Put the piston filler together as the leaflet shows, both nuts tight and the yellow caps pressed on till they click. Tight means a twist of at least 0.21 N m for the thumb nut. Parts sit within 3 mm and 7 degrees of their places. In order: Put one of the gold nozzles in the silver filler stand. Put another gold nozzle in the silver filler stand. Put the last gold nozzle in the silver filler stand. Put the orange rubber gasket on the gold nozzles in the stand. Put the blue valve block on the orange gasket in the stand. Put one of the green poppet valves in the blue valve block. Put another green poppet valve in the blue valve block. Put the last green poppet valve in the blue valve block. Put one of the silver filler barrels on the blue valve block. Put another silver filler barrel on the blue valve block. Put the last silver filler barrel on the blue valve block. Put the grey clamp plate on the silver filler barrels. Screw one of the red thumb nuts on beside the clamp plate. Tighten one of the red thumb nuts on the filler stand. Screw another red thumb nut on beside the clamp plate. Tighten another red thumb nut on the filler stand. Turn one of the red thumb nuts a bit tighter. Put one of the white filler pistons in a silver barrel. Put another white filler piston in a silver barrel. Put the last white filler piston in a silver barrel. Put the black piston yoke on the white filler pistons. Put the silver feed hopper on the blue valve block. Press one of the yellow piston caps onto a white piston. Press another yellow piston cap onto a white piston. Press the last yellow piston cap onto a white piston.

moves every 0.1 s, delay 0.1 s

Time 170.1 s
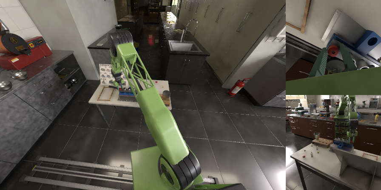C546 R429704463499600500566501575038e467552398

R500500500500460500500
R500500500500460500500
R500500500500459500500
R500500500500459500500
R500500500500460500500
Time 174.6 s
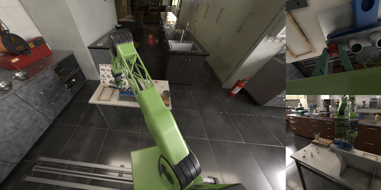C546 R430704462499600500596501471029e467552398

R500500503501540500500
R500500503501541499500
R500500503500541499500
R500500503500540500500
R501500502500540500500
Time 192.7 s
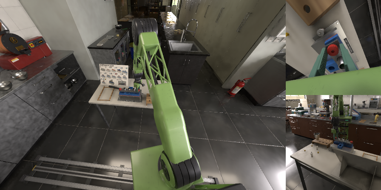C546 R484703457501600501475501403038e500538404

R500500500500459500500
R500500500500460500500
R500500500499460500500
R500499500499459500500
R500500500500459500500
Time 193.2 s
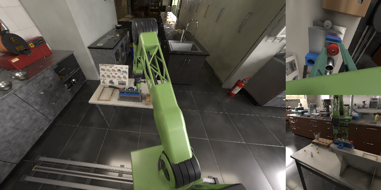C546 R484703457500600500549500413038e500538404

R500500500500460500500
R500500500500460500500
R500500500500459500500
R500500500500459500500
R500500500500460500500
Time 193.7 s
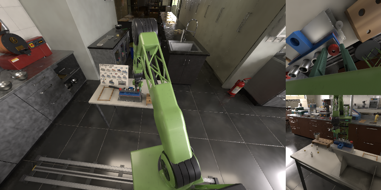C546 R484703457500600501596500472038e500538404

R500500500500460500500
R500499500500459500500
R500499500500459500500
R500500500500459500500
R500500500500460500500
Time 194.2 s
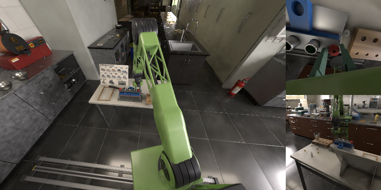C546 R484703457499600500588501547038e500538403

R500500500500460500500
R500500499500459500500
R500500500500459500500
R500500500500460500500
R500500500500460500500
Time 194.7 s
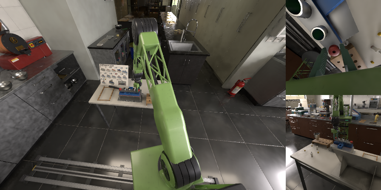C546 R484703457499600500531501595038e500538403

R500500500500459500500
R500500500500459500500
R500500500500460500500
R501500500500460500500
R501500500500459500500
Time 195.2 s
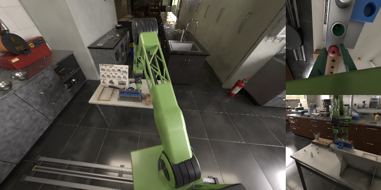C546 R484703457500600499456501590038e500538403

R501501500500459500500
R500501500500459500500
R500500500500460500500
R500499500500460500500
R500500500500459500500
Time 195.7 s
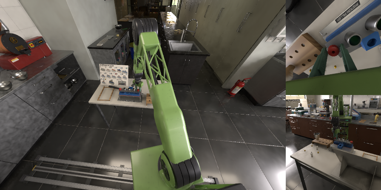C546 R484703457500600499406501533038e501538404

R500500500500460500500
R500500500500473500500
hold
hold
R499500500500517500479
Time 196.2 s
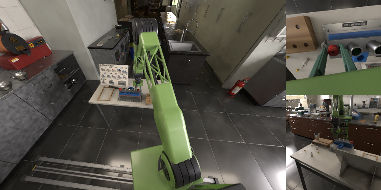C546 R484703457501600499400501494038e501538404

R499500500500533500500
R500500500500539500500
R500500501500541500500
R500500501500541500500
R500499501500540500500
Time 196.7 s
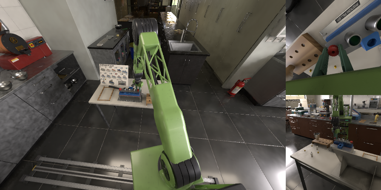C546 R484703457500600499420501560029e501538404

R500499500500540500500
R499500500500540500500
R500500500500540500500
R500500500500541500500
R500500500500541500500
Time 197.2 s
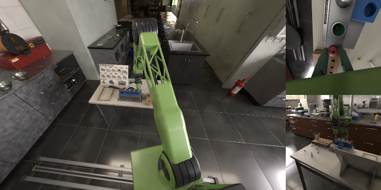C546 R484703457499600499484501599029e500538404

R500500500500541500500
R500500500500541500500
R500500500500541500500
R500500500500541500500
R500500500500541500500
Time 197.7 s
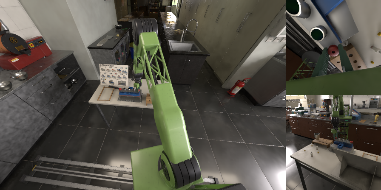C546 R484703457499600500558501581029e500538404

R500500499500541500500
R500500499500541500500
R500500499499541500500
R500500499499541500500
R499500499500541500500
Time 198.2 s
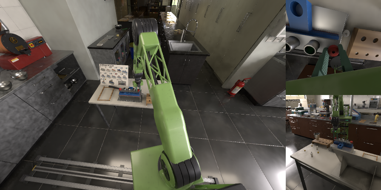C546 R484703457499600500598501517029e500538404

R499500499500541500500
R499500499500541500500
R499500499500541500500
R499500499500541500500
R499500499500541500500
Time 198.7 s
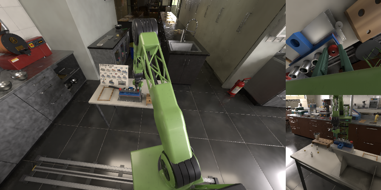C546 R484704457500600501582501443029e500538404

R499500499500541500500
R498500499500541500500
R498500499500541500500
R498500499500541500500
R499500500500541500500
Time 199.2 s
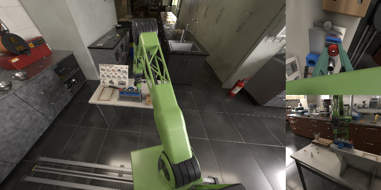C546 R484704457501600501518501402029e500538404

R499500500500541500500
R498501500500541500500
R498501500500541500500
R498500500500541500500
R498501500500541501500
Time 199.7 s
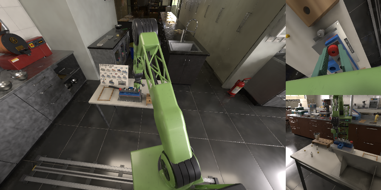C546 R484704457501600500444501417029e500539404

R498501500500541501500
R498501500500534500500
R498501501500519500500
hold
hold
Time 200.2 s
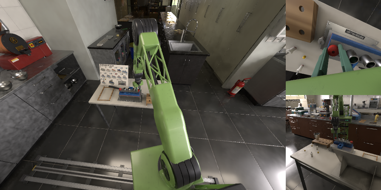C546 R484704457501600500412501453029e500539404

R500500500500500500500
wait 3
R499500500500497500514
R499500500500485500509
R499500500500473500500
R499500500500467500500
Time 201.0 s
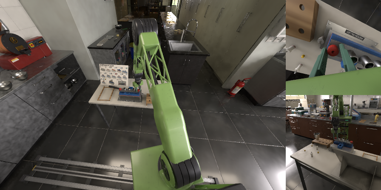C546 R484704457501600500420501440040e500538404

R500500500500464500500
R500500500500461500500
R500500500500459500500
R500500500500459500500
R500499500500459500500
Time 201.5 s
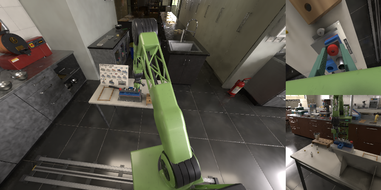C546 R484704457501600501480501402038e500538404

R500499500500459500500
R500500500500459500500
R500501500499459500500
R500501500499459500500
R500500500500459500500
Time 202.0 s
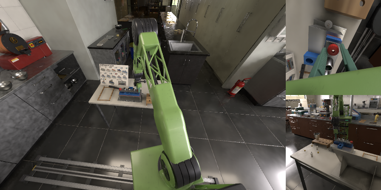C546 R484704457500600501555500416038e500539404

R500500500500459500500
R500500500500459500500
R500501500500459500500
R500500500500459500500
R500500500500459500500
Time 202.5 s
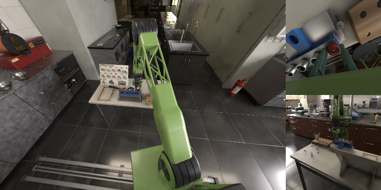C546 R484704457500600501598501479038e500539404

R500500500500459500500
R500500500500459500500
R500500500500459500500
R500500500500460500500
R500499500500460500500
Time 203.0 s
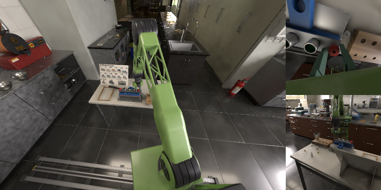C546 R484704457499600500584501554038e500539404

R500500500500459500500
R500500500500459500500
R500500500500459500500
R500500500500460500500
R500500500500460500500
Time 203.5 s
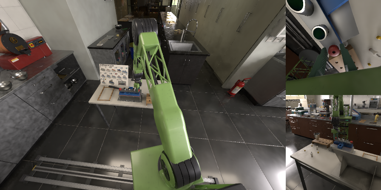C546 R484704457499600500523501597038e500538404

R500500501500460500500
R500500500500460500500
R500500500500460500500
R500500500500460500500
R500500500500460500500
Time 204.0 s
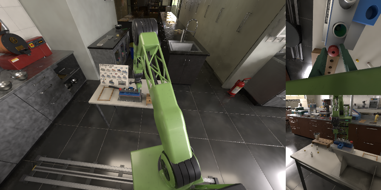C546 R484704457500600499450501586038e500539404

R500500500500460500500
R500500500500461500500
R500500500500461500500
R500500500500460500500
R500500500500459500500
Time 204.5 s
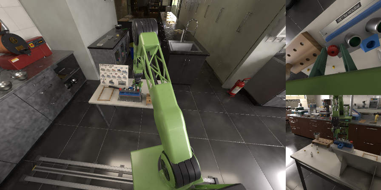C546 R484704457501600499404501529038e500539404

R500500500500470500500
R499500500500487500500
R499500500500497500500
R500500500
R501500500500500500478
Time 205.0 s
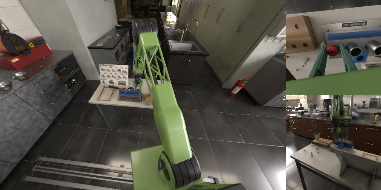C546 R484704457501600499400501493038e500539404

R500500500500511500500
R500500499500528500500
R499499500500538500500
R499499500500541500500
R499499500500542500500
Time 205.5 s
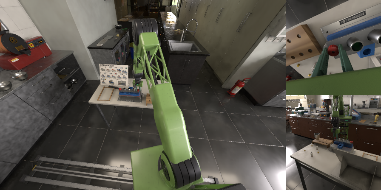C546 R484704457501600499406501535029e500539404

R499499500500542500500
R499499500500541500500
R499499500500541500500
R499500500500541500500
R499500500500541500500
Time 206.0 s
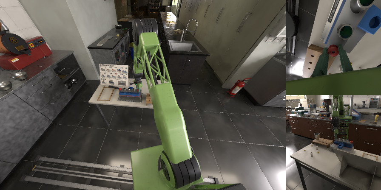C546 R484704457500600499457501590029e500539404

R499500500500541500500
R498499500500541500500
R498499500500541500500
R499499500500541500500
R499499500500541500500
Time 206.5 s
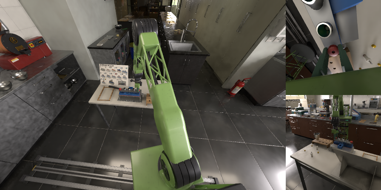C546 R484704457499600499532501595029e500539404

R499499500500542500500
R499499500500542500500
R499499499500542500500
R499499499500542500500
R499499499500541500500
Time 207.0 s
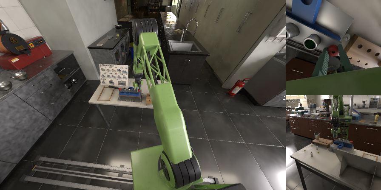C546 R484704457499600500590501544029e500539404

R499499499500541500500
R499499499500542500500
R499500499500542500500
R499500499500541500500
R499500499500541500500
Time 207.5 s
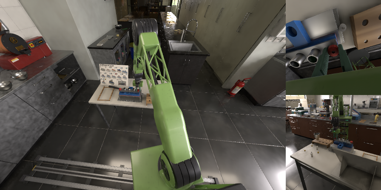C546 R484704457499600501595501469028e500539404

R499500499500542500500
R499500499499542500500
R499500499499541500500
R498500500500541500500
R498500500500542500500
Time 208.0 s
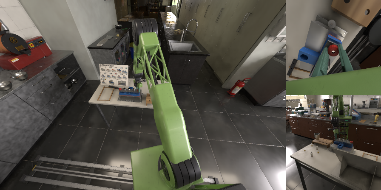C546 R484704457500600501546501411028e500539404

R498500500500542500500
R498500500500542500500
R498500500500541500500
R499500500500541500500
R499500500500542501500
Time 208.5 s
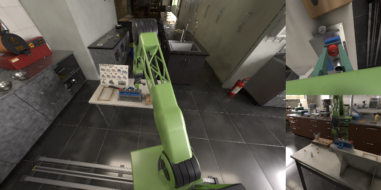C546 R484704457501600501471501404028e500539404

R499500500500542501500
R498500500500541500500
R498500500500539500500
R498500500500525500500
hold
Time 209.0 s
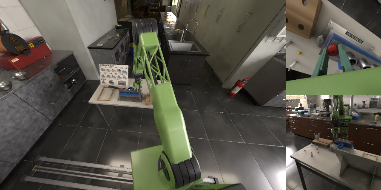C546 R484704457501600500414501449028e500539404

hold
hold
R500500500
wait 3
R499500500500486500515
R499500499500471500509
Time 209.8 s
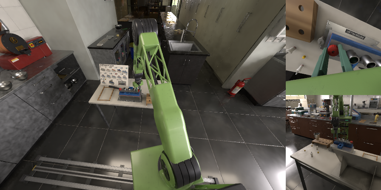C546 R484704457501600500417501444029e500539404

R498500499500465500500
R499500500500463500500
R500500500500461500500
R501500500500460500500
R501500500500460500500
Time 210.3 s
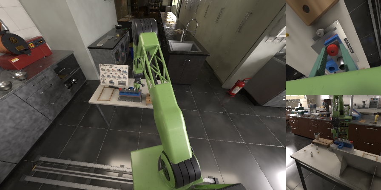C546 R484704457501600501473501404038e500539404

R500500500499460500500
R500500500499459500500
R500500501500459500500
R501500501500460500500
R500500500500460500500
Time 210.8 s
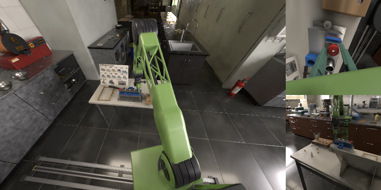C546 R484704457500600501548500412038e500539404

R500500500500459500500
R500500500500459500500
R500500500500459500500
R500500500500460500500
R499500500500460500500
